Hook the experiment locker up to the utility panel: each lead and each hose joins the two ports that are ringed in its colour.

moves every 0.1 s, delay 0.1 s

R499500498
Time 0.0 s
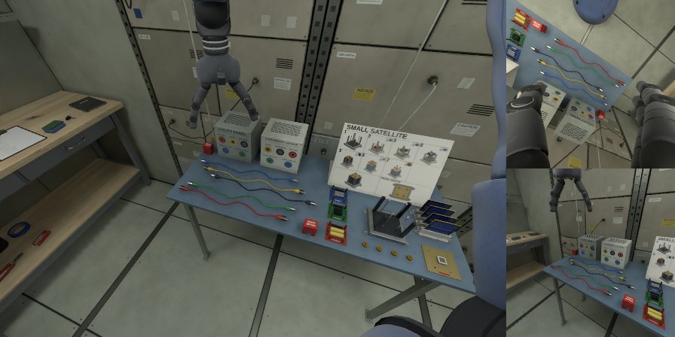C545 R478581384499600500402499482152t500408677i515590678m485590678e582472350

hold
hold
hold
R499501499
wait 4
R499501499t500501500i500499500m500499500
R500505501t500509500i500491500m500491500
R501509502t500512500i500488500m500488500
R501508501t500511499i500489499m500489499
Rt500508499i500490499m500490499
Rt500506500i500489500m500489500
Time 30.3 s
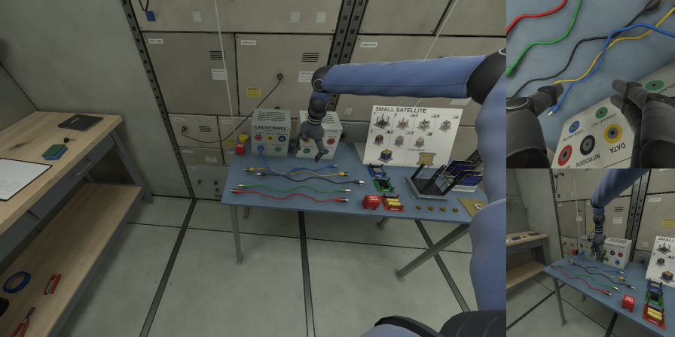C545 R564660439498600505425495566080t500442677i515544675m485546676e634542357

R527506496501509501500t500509499i500489488m500489486
R526506496502508501500t500511492i500490494m500490491e519504486
R526507496502508501500t500512487i500491498m500490497
R526508497502509501500t500512484i500494499m500494499
R526510498501509501500t500511489m500495499
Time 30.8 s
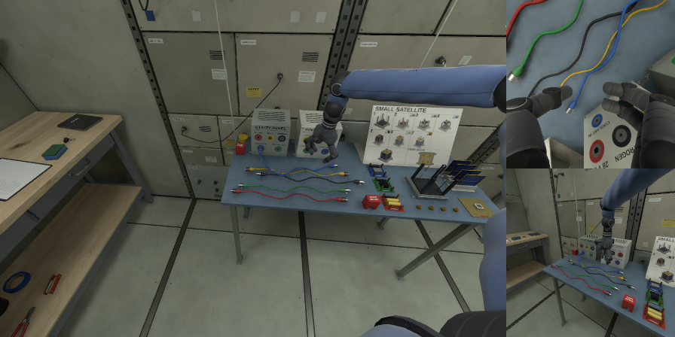C545 R579663438497600508438491578045t500460667i515527660m485528660e644545350

R525511499501508501500t500509495m500498500
R525511500502508501500t500507499
R523513501502509500500t500505500m500499500e513507489
R521515501502509500500t500502500e509506492
R518516502502508500500t500502500
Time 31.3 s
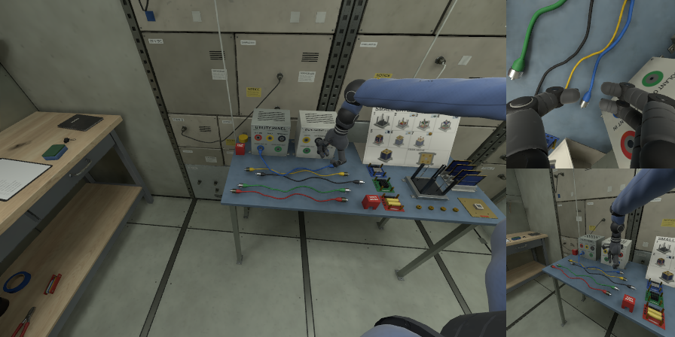C545 R592670439497599511451489587030t500472659i515525660m485525660e652549344

R516515503502508501500
R511514504502509501500
R508514504502509500500
R505512503502508500500
R503509503502508500500
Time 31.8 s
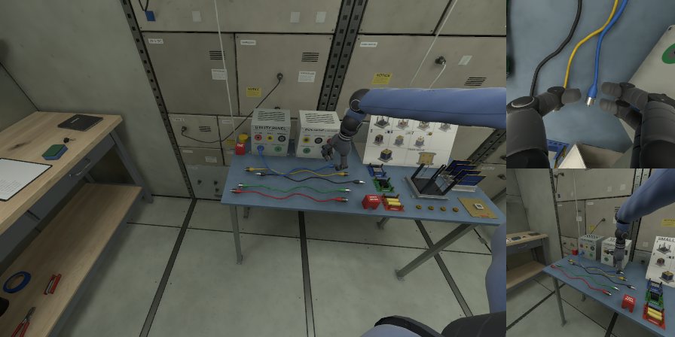C545 R599678441497599514466486593029t500474659i515525660m485525660e654554342

R502508502503509500500
R500506502502508500500
R500503500
hold
R499500498501500500500
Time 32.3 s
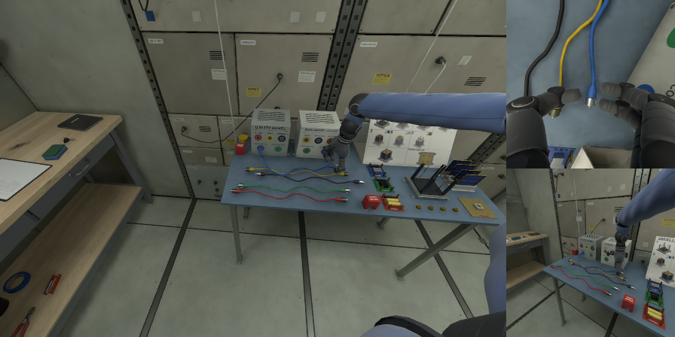C545 R600681443499599517477484596029t500474659i515525660m485525660e654556342

hold
hold
R499494496
R499488492
R499482487498500500500
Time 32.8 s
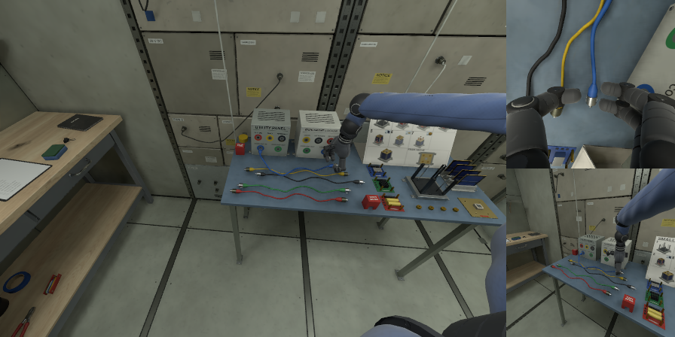C545 R600680441499598517477483596029t500474659i515525660m485525660e655556341

R498479485495500499500e501487499
R498478484494500498500
R498478484494500498500
R498479483494500499500
R498479484493500499500
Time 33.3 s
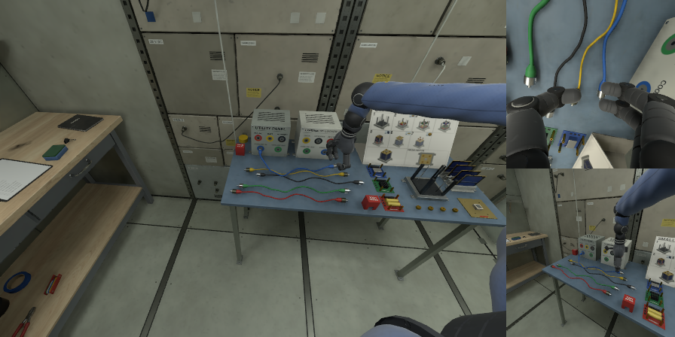C545 R600669434501600510477491597029t500474659i515525660m485525660e657551340

R498483486493500499500e495487504
R498487490494500498500e493487506
R498493494e494492505
R499498497
R500500499499500500500
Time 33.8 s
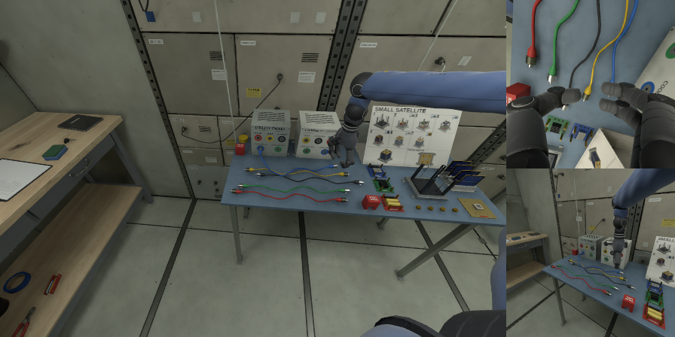C545 R600662428503600501476499597029t500474659i515525660m485525660e655545341

R499499499
hold
Rt500493507i500507507m500508507
Rt500474518i500528518m500528518
Rt500454519i500550519m500550519
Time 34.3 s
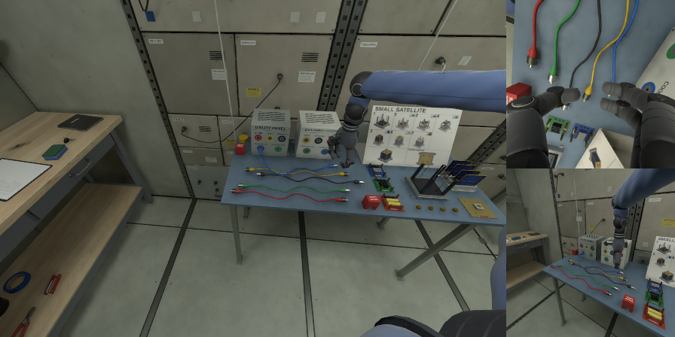C545 R600662428502600501476500597038t500469664i515530665m485530665e654545341

Rt500449510i500554509m500554509
Rt500465501
Rt500479497i500517497m500517497
hold
hold
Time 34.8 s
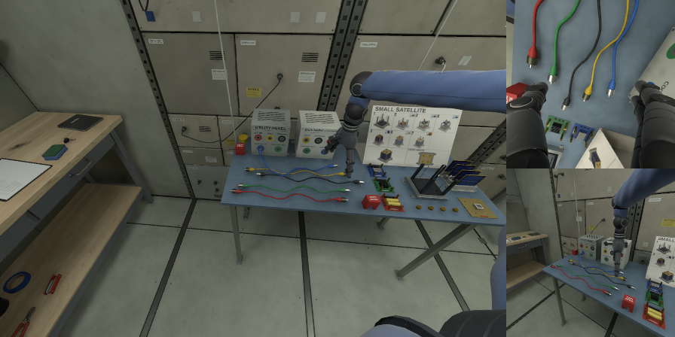C545 R600662428502600501476500597152t500410677i515589679m485589679e654545341

R500500500t500504500i500496500m500497500
R500500502t500512500i500488500m500488500
R500500503i500489500
R500499502t500509499i500490499m500490499
R499499502t500507499i500490499m500490499
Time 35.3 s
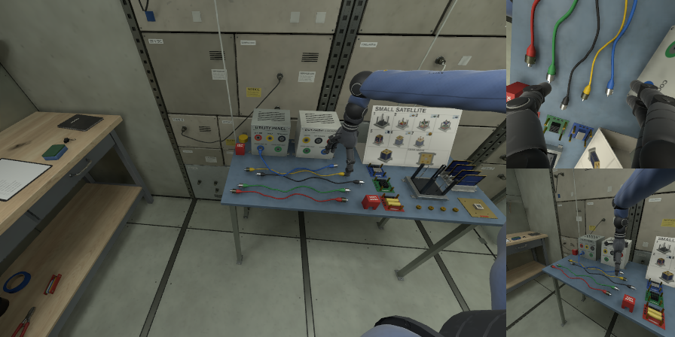C545 R600662429502600501476500597136t500419677i515578679m485578679e654545342

R499499502t500507500i500489500m500489500
R499500502t500506500i500488500m500488500
R500500502t500507500i500488500m500488500
R500500503501500500500t500507500i500488500m500488500
R500501505502501500500t500508500i500488500m500488500
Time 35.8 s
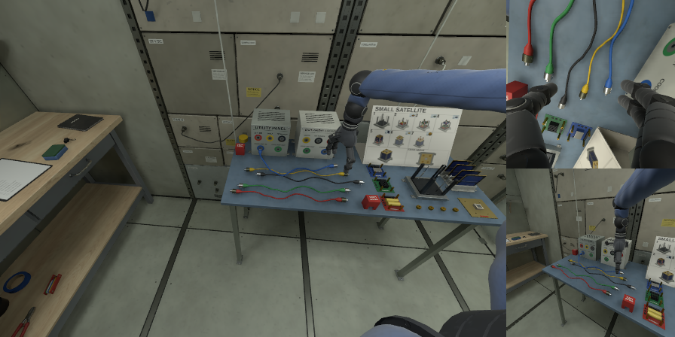C545 R600662431502600501476500597107t500431677i515560678m485560678e653545343

R500501505502501500500t500508500i500488500m500488500
R500501505502501500500t500509500i500488500m500488500
R500502505502501501500t500510500i500488500m500488500
R500502505502501501500t500510500i500488500m500488500
R500502505502500500500t500509500i500488500m500488500
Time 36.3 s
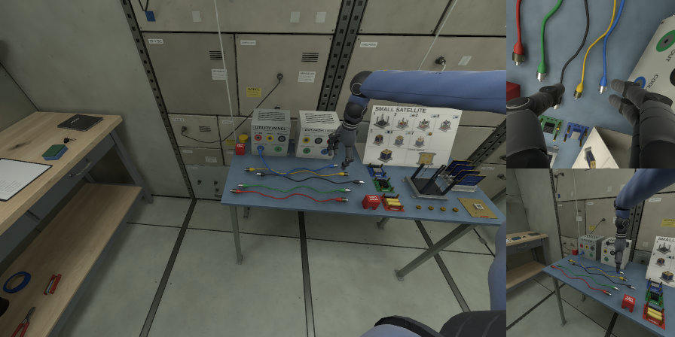C545 R601663435501600504478497598075t500444677i515542678m485542678e653546343

R500502505502500500500t500511500i500488500m500488500
R500503504502501500500t500512500i500488500m500488500
R500504503503501500500t500512500i500495500m500495500
R500504503t500513500i500495500m500495500
R500504504502501501500t500513500
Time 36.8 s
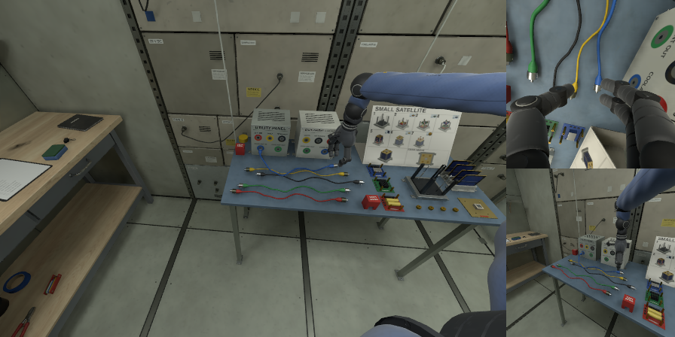C545 R601665438501600508479493598043t500462677i515527678m485527678e653547343

R500504504502501501500t500503499i500497499m500497499
R501505503502501500500t500510496i500491497m500490497
R500505503503501500500t500504499i500498500m500498500
R500505503t500511498i500495499m500495499
R500505502502501500500t500514496i500491497m500491497
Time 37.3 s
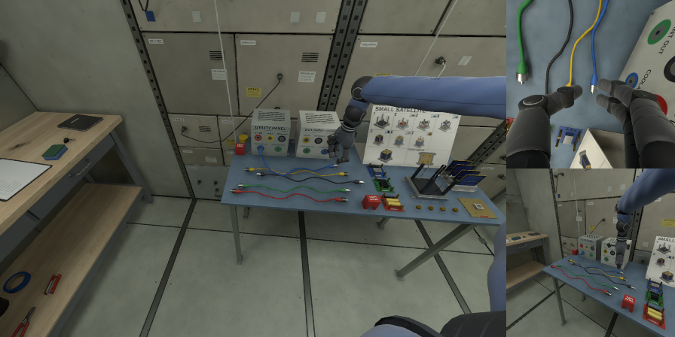C545 R601667440500599511481489598023t500475675i515521677m485520677e654549342

R499505502502501500500t500498501i500503501m500503501
R500506501502500500500t500493503i500507502m500507502e503500497
R500506500502500501500
R499506500502501501500m500504501
R500506501503501500500
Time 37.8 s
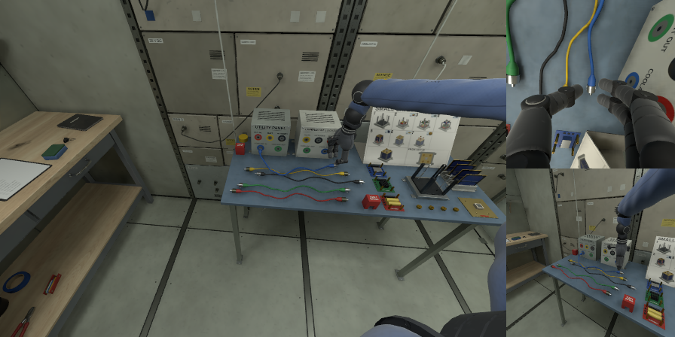C545 R602670442500599514482486597026t500475676i515523678m485523678e654549342

R500507501
R499506500502501500500
R499504500
R499503500
R499503499
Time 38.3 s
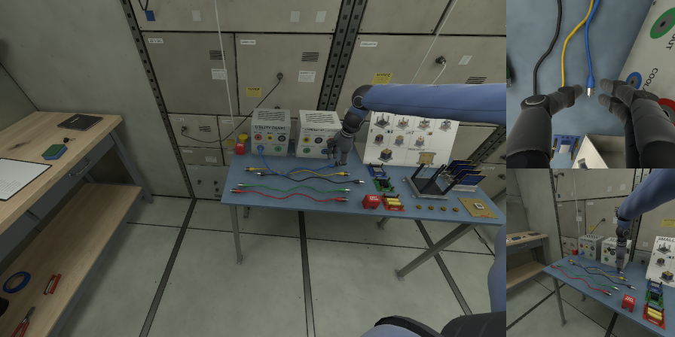C545 R602673443500599517484483597027t500475676i515524678m485524678e655551341

R499503499
R499503499
R499503499
R499503499
R500503499
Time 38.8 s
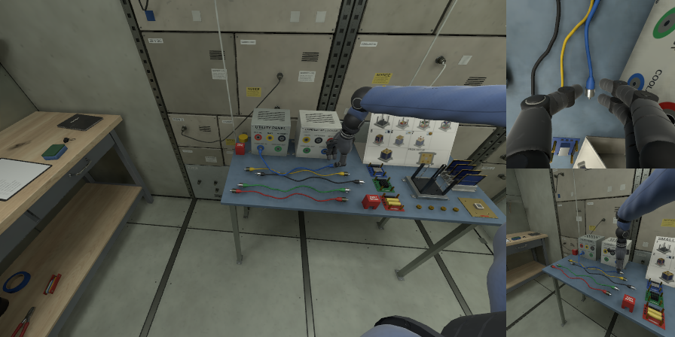C545 R602675443500599517484483597027t500475676i515524678m485524678e655552342

R499502499
hold
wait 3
R500500499
R500502500500499500500
R500504501500498500500
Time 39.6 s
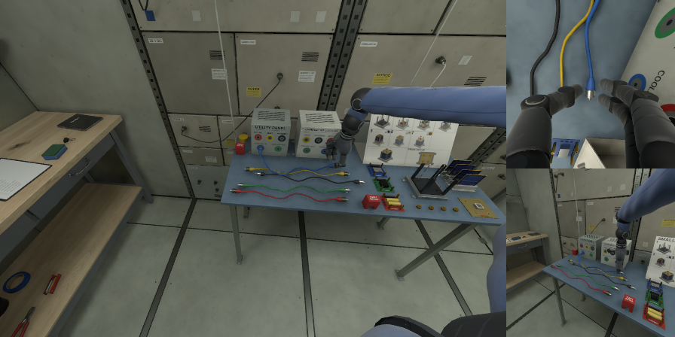C545 R602676443500599517484483597027t500475676i515524678m485524678e655552342

R499505500
R499505499
R499505499
R499505499
R499506498
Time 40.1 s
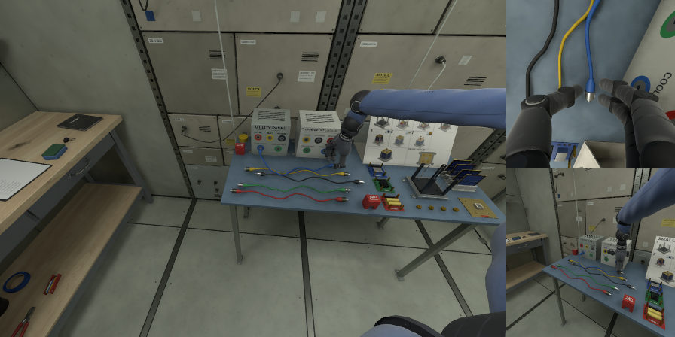C545 R602679444500599517482483597027t500475676i515524678m485524678e654554342

R500506498
R500505499
R499504499
R499503499
R499503499
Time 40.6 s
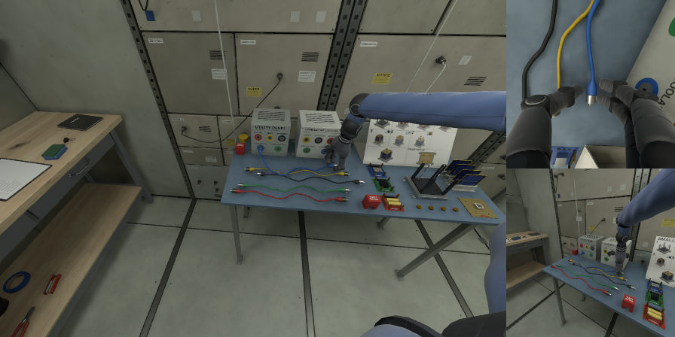C545 R602682443500599517482484597027t500475676i515524678m485524678e654555343

R499500499
hold
Rt500499500
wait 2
Rt500499501
Re500498501
R499499497496500499500
R499499495492500499500
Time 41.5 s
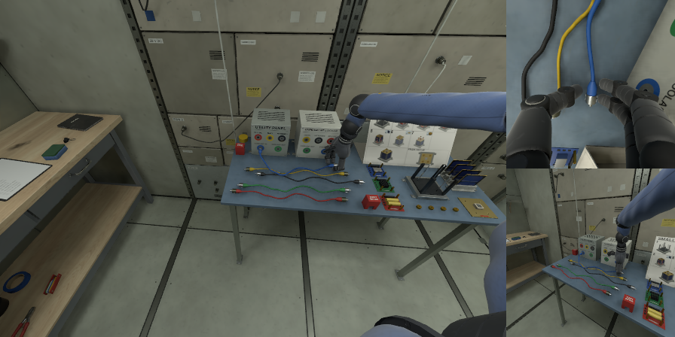C545 R602683443500599517482484597027t500474677i515524678m485524678e653556343

R499500494491500499500
R500500495491500498500
R499500496
R498499498498500499500
R500499498
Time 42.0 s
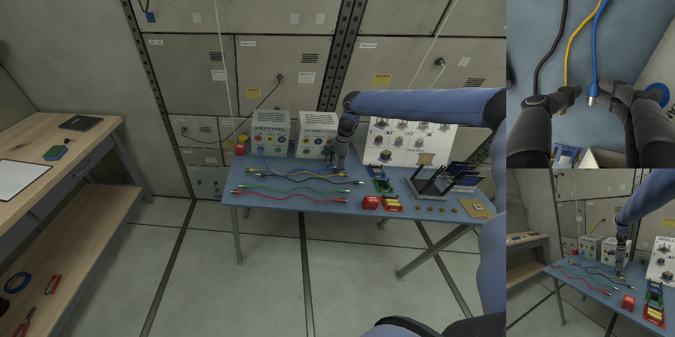C545 R602684441502600503481497598028t500474677i515524678m485524678e646556349

hold
hold
R499501500
R499502500499500500500
R499503500
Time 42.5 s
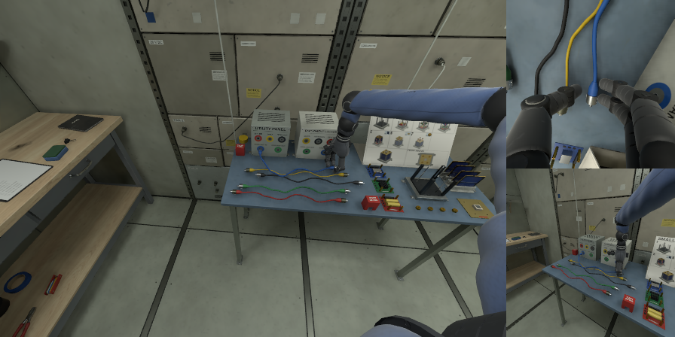C545 R602684441502600503482498598028t500474677i515524678m485524678e646556349

R499503500
R499503499
R500500498t500501499
hold
hold
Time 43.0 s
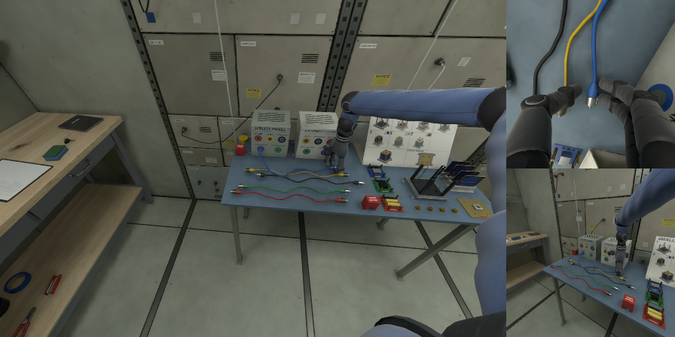C545 R602685441502600501481499598028t500474677i515524678m485524678e645556350

hold
R499499499
hold
Rt500506500i500494500m500493500
R499500499t500502500i500500501m500499500
R499501499t500505499i500496499m500495499
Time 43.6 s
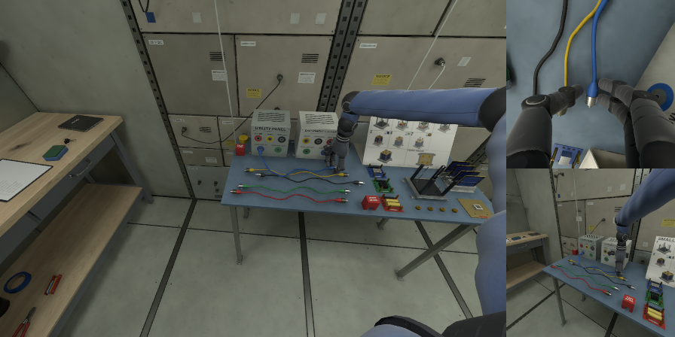C545 R602685441502600502481499598022t500477676i515522678m485522678e645556350

Rt500504501i500495500m500494500
Rm500495500
Rt500498501m500501500
Rt500502499i500499500m500497499
Rt500509497i500495498m500491497
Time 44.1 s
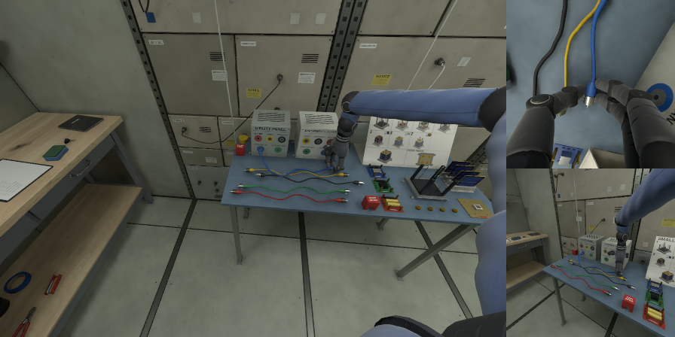C545 R602685441502600502481499598016t500480677i515517678m485520679e645556350

Rt500516494i500490496m500486495
Rt500519492i500488495m500484494
hold
Rt500517493
hold
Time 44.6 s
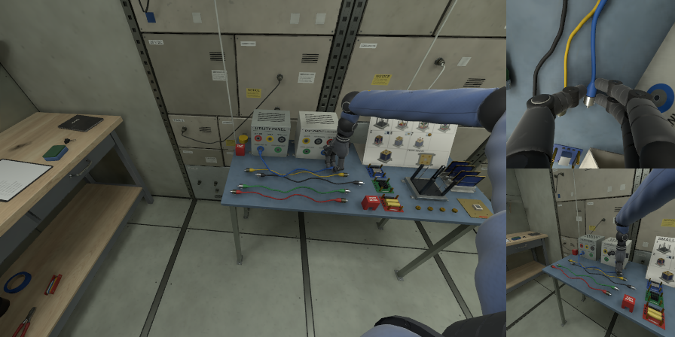C545 R602685441502600502481499598012t500482676i515516677m485518678e645557350

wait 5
R499495498
R499490498500499500500
R498487498500492500500
R497487498500485499500
R497487497500482499500
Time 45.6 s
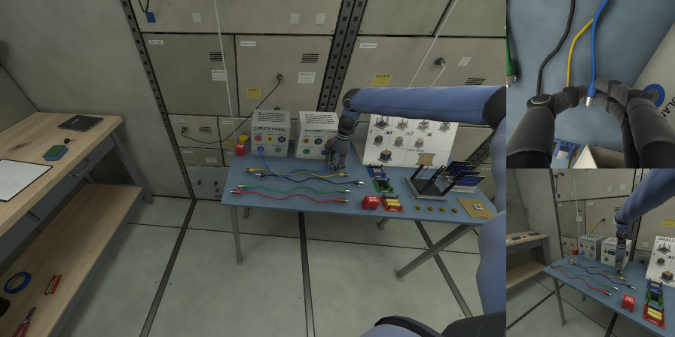C545 R602681441502600502474499596012t500482676i515516677m485518678e646555349

R497488497500481499500
R497488496500481499500e502489498
R496488496500482499500e503489497
R495489495500482500500e503492497
R495490494500481500500e503494497
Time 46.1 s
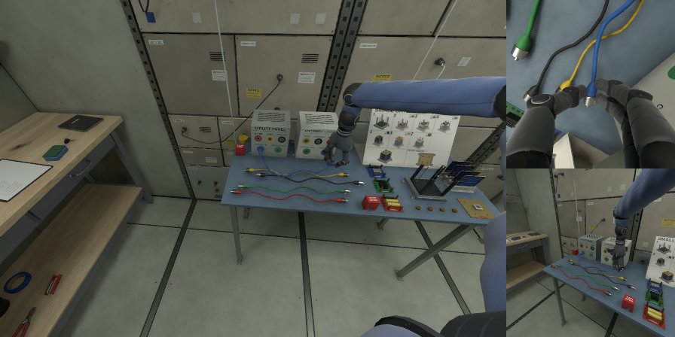C545 R600674439503600504442499582012t500482676i515516677m485518678e647549348

R494491495500481499500e503492497
R491492495500482499500e500492499
R490492497500482500500
R490495498500481500500
R490498503500481500500
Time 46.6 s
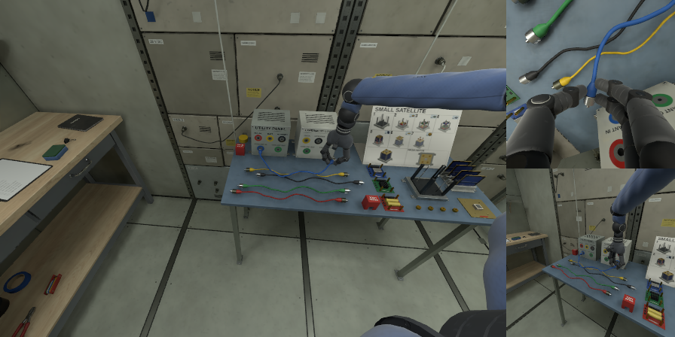C545 R597670437502600505417499556012t500482676i515516677m485518678e648544347

R492502507500481499500
R495503509500481499500
R496503509500481500500
R498503509501482500500e494499505
R499503510501482500500e494498505
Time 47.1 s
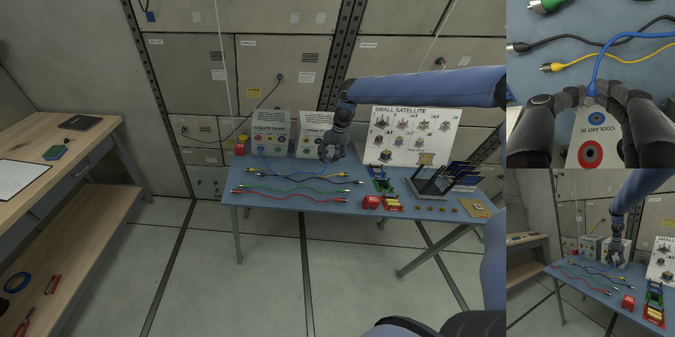C545 R594671442501600506403500524012t500482676i515516677m485518678e644544350

R499502511501481500500e493497505
R500503510501482500500
R501501505501489500500
R500500501
hold
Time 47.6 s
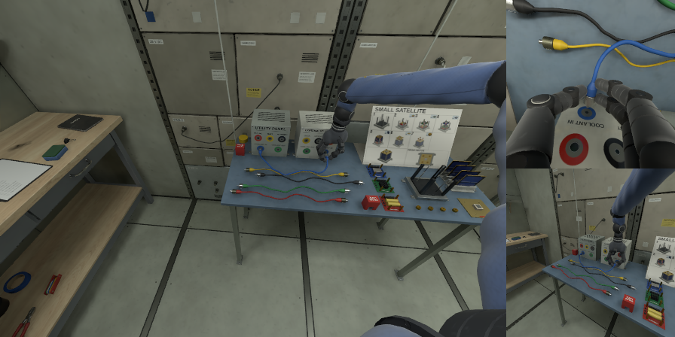C545 R594672447499600507400500497012t500482676i515516677m485518678e641542352

hold
R500501502
R500502505500499500500
R500503507500498500500
R499503507500498499500
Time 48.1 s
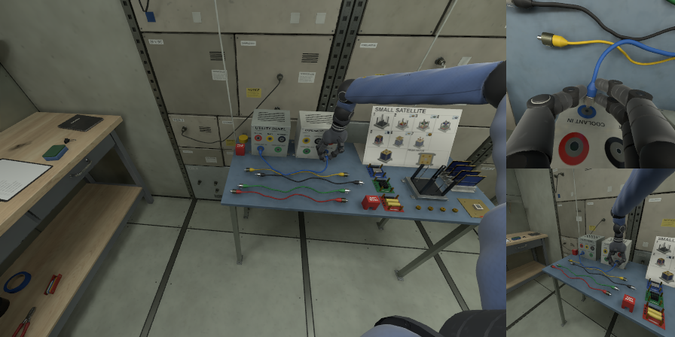C545 R594673449499600507400499496012t500482676i515516677m485518678e640543353

R500502506
R500501505
R500501504
R500501504
R500500503
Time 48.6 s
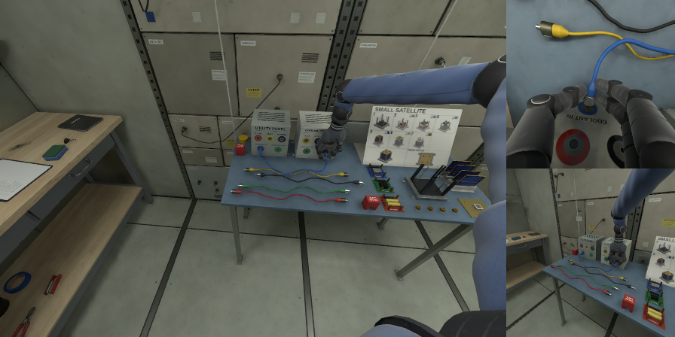C545 R594674452500600507400500495012t500482676i515516677m485518678e637544355

R500500503
hold
hold
hold
R499500503t500523489i500482493m500479492
R500500505t500526487i500480491m500477490
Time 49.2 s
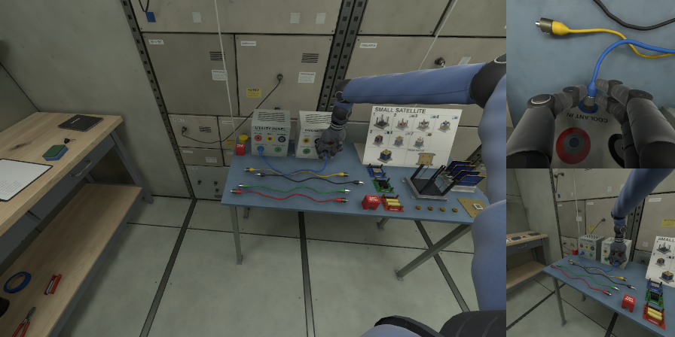C545 R594674453500600507400500495012t500483676i515516678m485518678e636544356

R500500506m500476490
R500499507t500526487i500479491
R500499508
R500500509
hold
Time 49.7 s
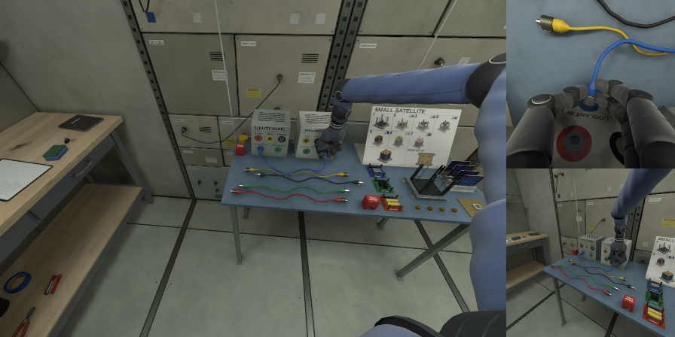C545 R595675455500600506400500495011t500484676i515516678m485519678e634545358

hold
R499500503
R499500501
R499500500
R499500498
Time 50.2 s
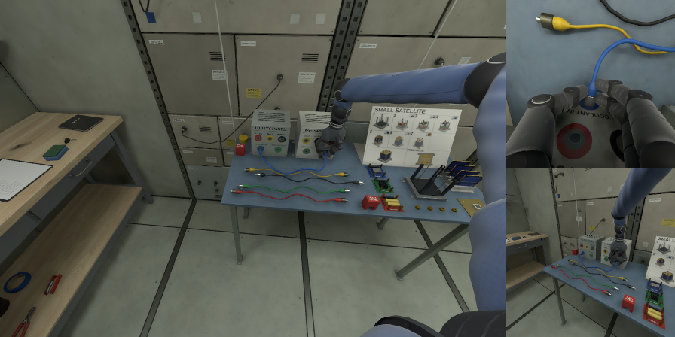C545 R595674455500600506400500495011t500484676i515516678m485518678e634545358

hold
hold
Rt500525487i500480491
Rt500518491i500486494m500483493
Rt500503498i500499498m500496498
Rt500492501i500507500m500505500
